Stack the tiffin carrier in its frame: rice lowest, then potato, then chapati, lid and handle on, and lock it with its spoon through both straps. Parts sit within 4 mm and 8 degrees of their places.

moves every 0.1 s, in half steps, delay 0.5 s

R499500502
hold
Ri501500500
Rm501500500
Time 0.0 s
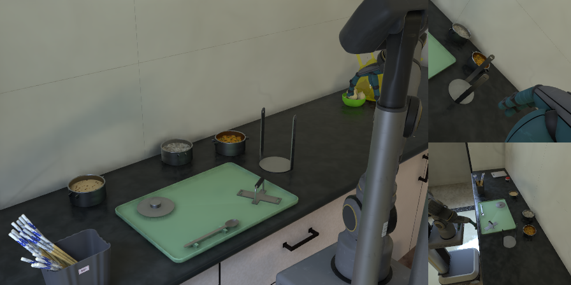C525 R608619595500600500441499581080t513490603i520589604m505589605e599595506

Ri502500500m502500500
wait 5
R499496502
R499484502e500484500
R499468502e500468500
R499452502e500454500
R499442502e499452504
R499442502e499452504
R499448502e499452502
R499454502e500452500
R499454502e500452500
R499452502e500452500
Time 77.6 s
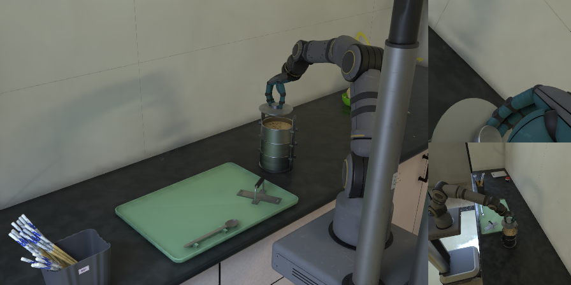C525 R550639638500600500441500581025t513515604i521553605m506553605e589579544

R507528508
R512538512502500501500
R513534515
R513530515
R511530516
R509530510
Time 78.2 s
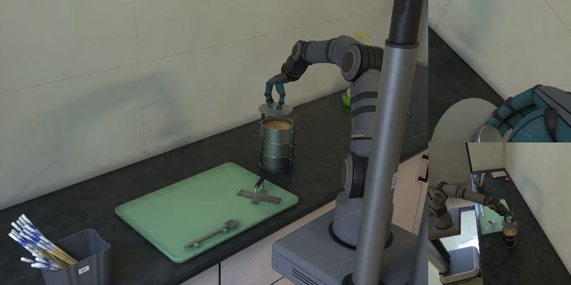C525 R550640638500600500441500581025t513515604i521553605m506553605e589579544

R505528504
R500522500
R498518499
R500512500
hold
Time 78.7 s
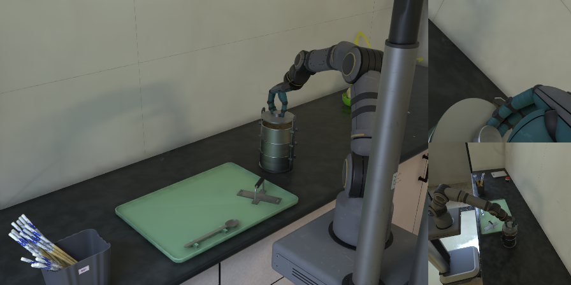C525 R552648641500600501441499581025t513515604i521553605m506553605e591582548

hold
R500502500500502500500t501510498i499495498m499495498
Rt500499500i500499500m500499500
Ri500501500m500501500
R500502500500498500500t500499500i500502500m500502500
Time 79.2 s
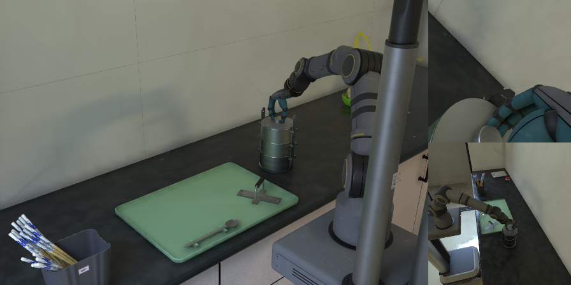C525 R553653641500600501441499581025t513515604i521553605m506553605e591584550

R500502500500500500500t500499500i500503500m500502500
R500496500t500498500i500503500m500503500
R500470500t500493500i500514500m500513500
R499438497500498500500t500491500i499517500m500516500
R493422482500492500500t500494500i499512500m500512500
R486428459500486500500t500499500m500505500
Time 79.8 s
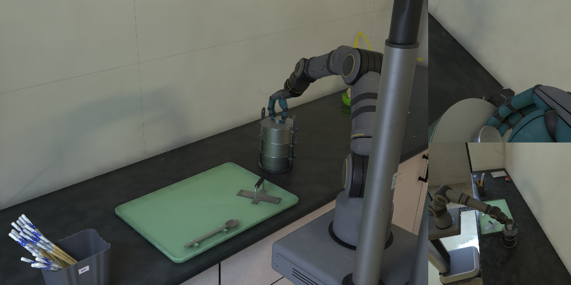C525 R553653641500600501442499581028t513513604i521554605m506555605e591583549

R471468419498476499500t500502500
R458508387498468499500
R454546372498464499500
R456568373498464499500t500501500
R458588383498468499500
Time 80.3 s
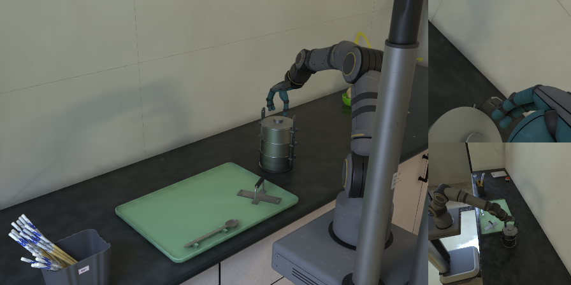C525 R553644640499600501440499580052t512506604i520570606m506570605e591581547

R463600391498470499500
R466604399497470501500
R468600405497472501500
R475584419498478499500
R480562436500482500500
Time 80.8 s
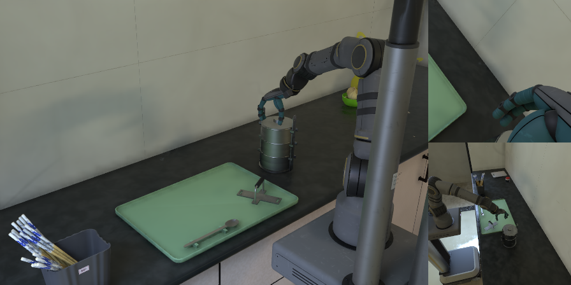C525 R544647616500600501423499564050t512507604i520571606m506571605e592572532

R490534465
R495512487
hold
hold
hold
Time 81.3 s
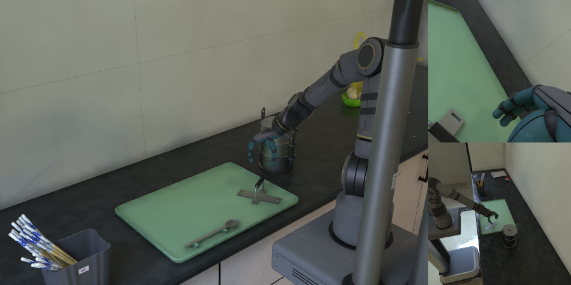C525 R536670592500600500411500545050t512508604i520571606m506571605e595573533

R500522500t500506500i500495500m500494500
R500542500t500511500i500490500m500489500
R500550500t500512500i500489500m500489500
R500540500t500503500i500499500m500498500
R500522500t501510498i499496499m499495498
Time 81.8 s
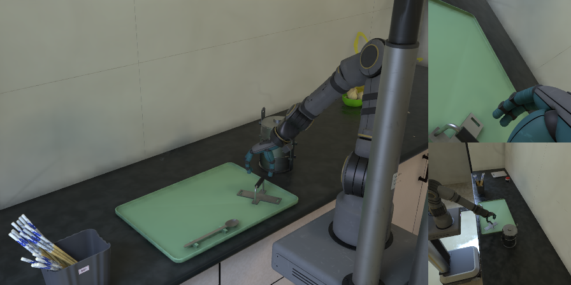C525 R535674587500600501409499541050t512508604i520571606m506571605e597574535

Rt500502500i500497500m500498500
Rt500504499i500495499m500496499
Rt500498501i500499500m500500501
R500500500t500504500i500498500m500498500
Rt500500501
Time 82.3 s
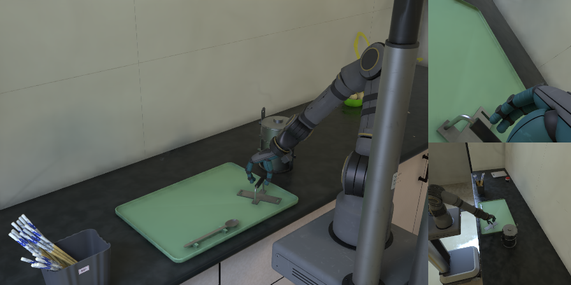C525 R535682587499600500409499541031t513518605i520562606m506561605e600579542

Rt500504500i500496500m500495500
Rt500504500i500495500
Rt500505500i500495500m500496500
Rt500504500i500495500m500495500
Rt500504500i500495500m500495500
Ri500495500m500495500
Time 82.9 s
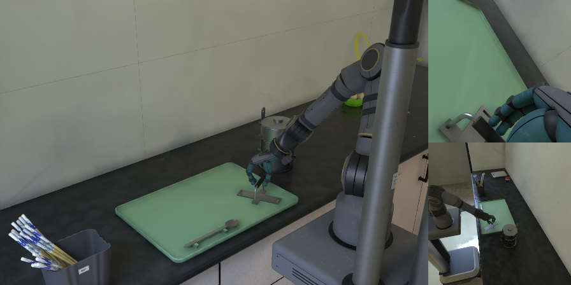C525 R535683587500600501409499541021t513523605i520557605m505556605e600579543

Rt500503499i500498499m500499499
Rt501512496i499496498m500496497
Rt502519493i498493497m499493496
Rt502520492i498491497m499491496
hold
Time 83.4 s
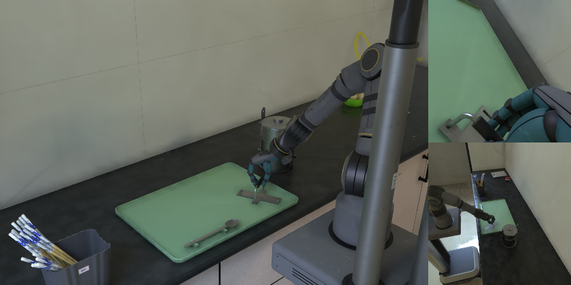C525 R535683587500600501409499541010t513527605i520550606m505550606e600579543

Ri499490496
Rm500491496
hold
hold
R500490500i499494498
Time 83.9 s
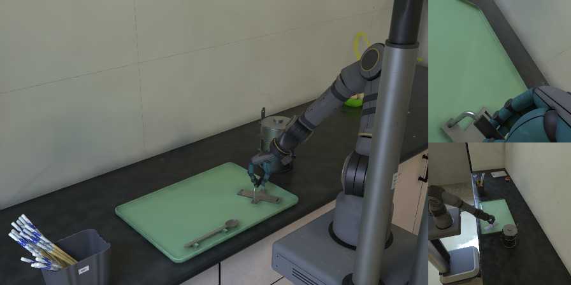C525 R535683587500600501409499541007t513530604i519550605m505550605e600579543

R500478500
R499454502
R501432507t501509497m500496499
R507408523500502500500
R515394540500504500500t501509496i498493498
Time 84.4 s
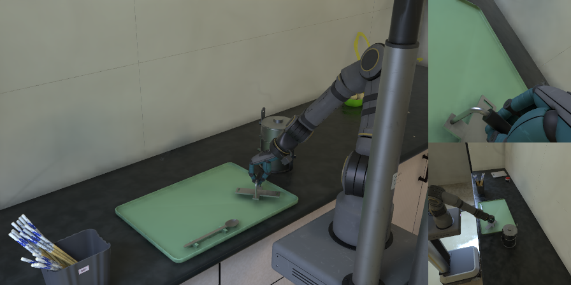C525 R535683587500600500409499541000t514540601i520545604m505543602e600579543

R520384553500506500500t501510495m499495498
R522382558498506499500i498492497
R521380560498506499500
R522382563500506500500t501511495
R526392573500508500500i498492497
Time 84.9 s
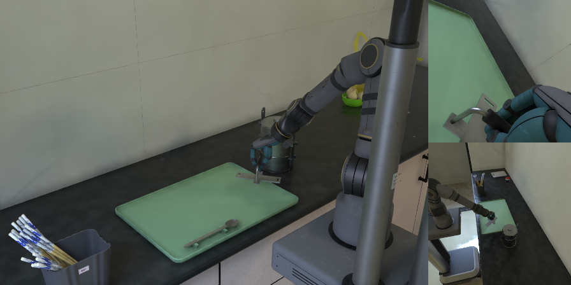C525 R536668590500600501409499541000t514540601i520546604m506543603e597573533

R533410589500510500500
R538444607500510500500
R542476617502512501500i498491496
R543504620502512501500
R539518614502512501500
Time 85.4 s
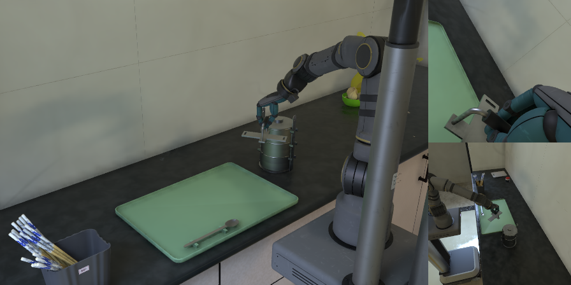C525 R541640603500600501411500546000t514540601i520545604m505542603e592569524

R533522593502510501500
R525518571502508501500
R515508540
hold
hold
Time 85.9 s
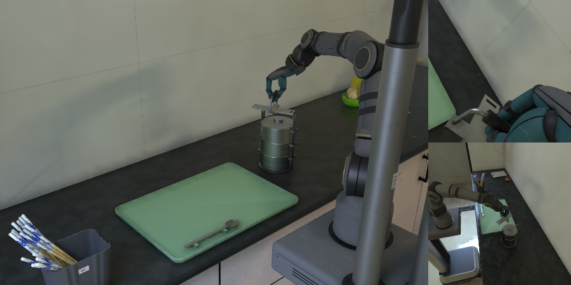C525 R550632629500600500416500553000t513540601i519545604m505542603e596577540

hold
R500500500501504498500
R500500500501506498500
R498500499500506500500
R500500500500506500500
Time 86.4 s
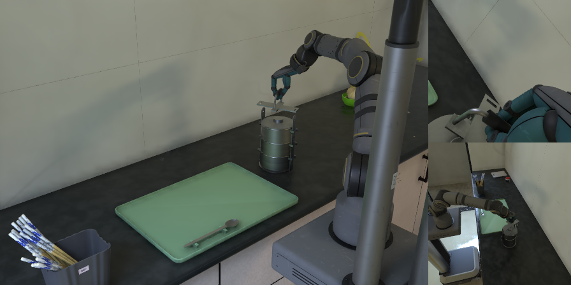C525 R554635641499600501418499557000t513540601i519545604m505542603e596586552

R500500500498508499500
R500500500498508499500
R500500500498506499500
R500500500500506500500
R500500500500508500500
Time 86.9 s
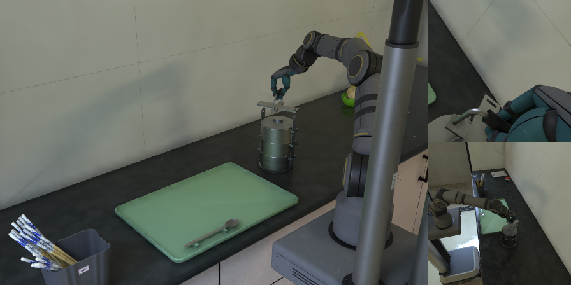C525 R554635641500600501420499560000t513540601i519545604m505542603e595585551

R501500498501508498500
R501500498499506497500
R501500498498506499500
R500498500498508499500
R498500499500508500500
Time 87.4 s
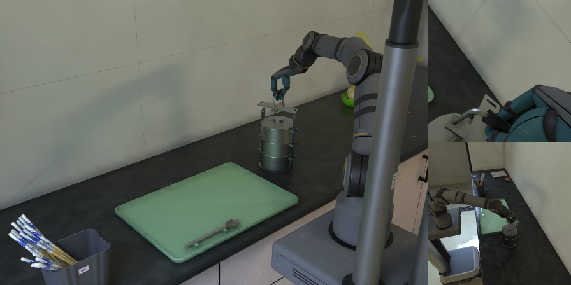C525 R554635641500600500423500564000t513540601i519545604m505542603e595585550

R498500499500506500500
R500502500500506500500
R502502501498506499500
R502500501499508497500
R500500500499508497500
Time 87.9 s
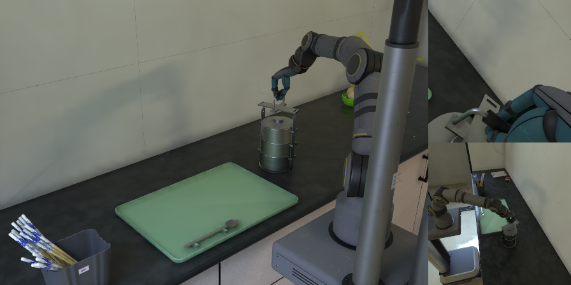C525 R554635640501600499428502569000t513540601i519545604m505542603e594583549

R498502499500506500500
R497506501500504500500
R500508500
R500506500
hold
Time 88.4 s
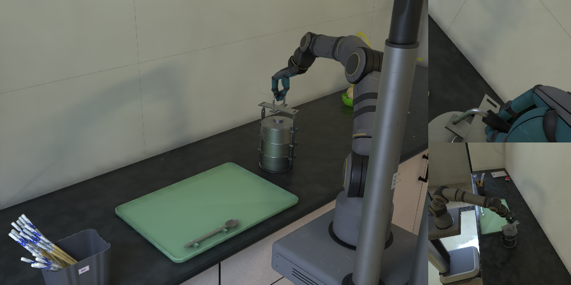C525 R555636640502600499432502573000t513540601i519545604m505542603e593583548

hold
R502502501
R502506501
R502510501
R500512500
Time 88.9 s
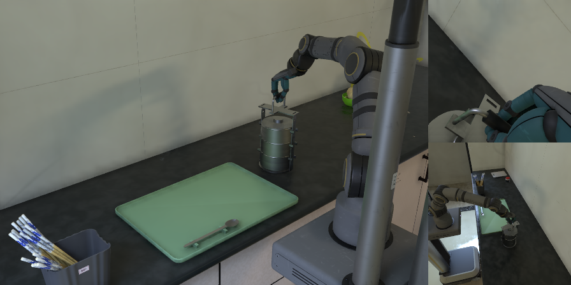C525 R554637640502600498433503575000t513540601i519545604m505542603e593582548

R500516500
R500522500
R500526500
R502526501
R501518498
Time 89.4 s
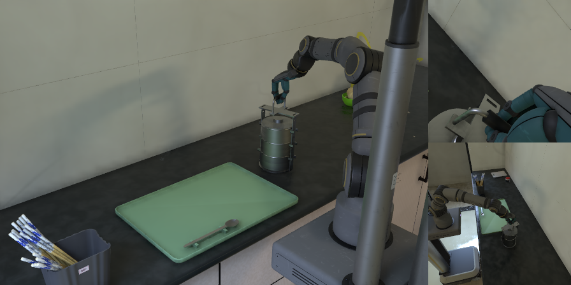C525 R555638640502600498433503575000t513540601i519545604m505542603e593582548

hold
R500500500
hold
hold
Rt501508497i499493498m500497499
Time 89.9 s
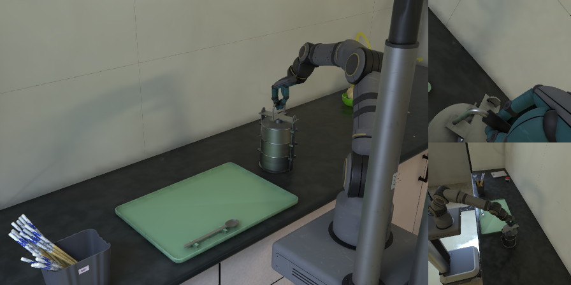C525 R555644640502600498433503575000t513540601i519545604m505542603e593583549

Rt500503499i500498499m500499499
Rt500499500i500501500m500501500
Rt500499500m500501500
Rt500498500i499502500m500502500
Rt500498500i500502500m500502500
Rt499492501i500506500m500508501
Rt499484502i501512500m500514501
Rt499479502i501516500m500519501
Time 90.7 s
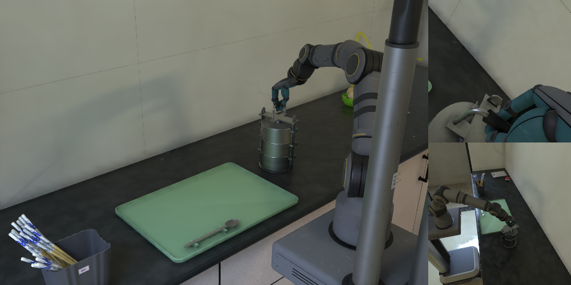C525 R555644640502600498433503575000t514539602i519547605m505543603e593583549

Rt500480501i501515500m500518501
Rt500486501i500510500
hold
Rt500496500
hold
Rt500499500
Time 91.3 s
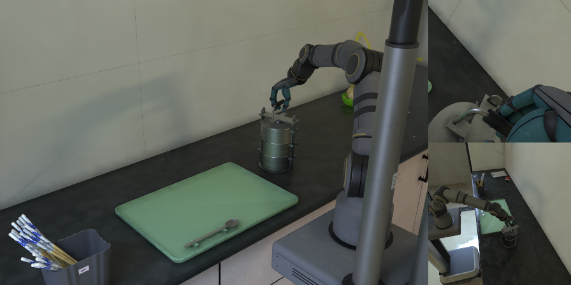C525 R555644640502600498433503575021t513524604i520559605m505557604e593583549

hold
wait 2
R499468502
R499436502
R500418500
R502426496
